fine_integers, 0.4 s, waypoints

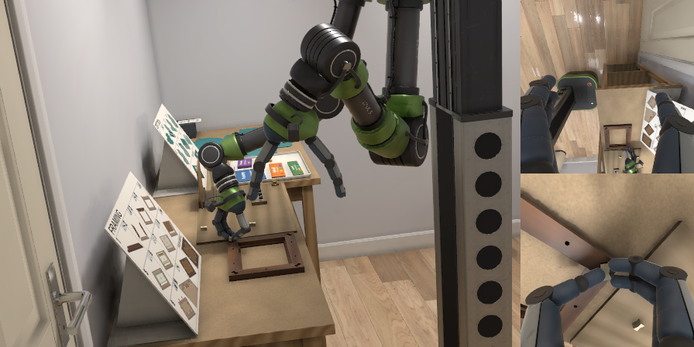R 495 -161 822, 10 -1 -100, 67 -74 8, 5, tips 0 -11 129, 12 10 131, -12 11 131. L 359 496 1157, 2 2 -100, 99 -14 2, 126, tips 0 75 145, 12 -74 147, -12 -74 147. Base. Camera 446 1558 1502, -3 -96 -28, -99 6 -11
49479,-16086,82170,28804,11179,1330,453,0,-1109,12927,1152,1034,13087,-1151,1076,13057,35852,49611,115726,-23709,-20595,-432,12610,0,7518,14543,1152,-7409,14653,-1151,-7409,14653,0,0,0

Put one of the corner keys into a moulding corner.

49458,-16115,82102,28852,11061,1342,0,0,-965,12830,1151,817,12968,-1152,950,12954,35840,49627,115716,-23710,-20595,-433,12610,0,7519,14542,1151,-7410,14652,-1151,-7410,14652,-7,-39,-1
